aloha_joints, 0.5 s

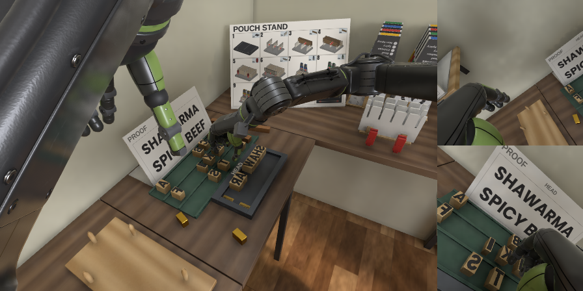R joints 60 45 -68 113 36 -79 63, 515 -166 65, 4 0 -100, 100 1 4, 25, tips 15 19 124, 15 75 125, 6 43 74, -10 40 66, -21 39 60. L joints 98 32 -56 111 72 -114 67, 448 116 352, 0 0 -100, -100 0 0, 96, tips 15 12 123, 21 -106 124, 4 -106 125, -13 -107 122, -28 -104 102. Torso joints 355. Base. Camera 240 256 514, 44 -63 -64, -85 -52 -7
[1.714, 0.556, -0.970, 1.930, 1.255, -1.995, 1.175, 1.00, 0.015, 0.012, 0.123, 0.021, -0.106, 0.124, 0.004, -0.106, 0.125, -0.013, -0.107, 0.122, -0.028, -0.104, 0.102, 1.052, 0.789, -1.185, 1.974, 0.629, -1.380, 1.098, 0.26, 0.015, 0.019, 0.124, 0.015, 0.075, 0.125, 0.006, 0.043, 0.074, -0.010, 0.040, 0.066, -0.021, 0.039, 0.060, 0.355, 0.000, 0.000, 0.000]

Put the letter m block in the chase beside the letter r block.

[1.712, 0.557, -0.970, 1.934, 1.255, -1.995, 1.177, 1.00, 0.015, 0.012, 0.123, 0.021, -0.106, 0.124, 0.004, -0.106, 0.125, -0.013, -0.107, 0.122, -0.028, -0.104, 0.102, 1.074, 0.809, -1.187, 1.733, 0.693, -1.185, 0.939, 0.27, 0.014, 0.018, 0.124, 0.015, 0.075, 0.125, 0.006, 0.044, 0.074, -0.010, 0.040, 0.066, -0.021, 0.039, 0.060, 0.356, 0.000, 0.000, 0.000]
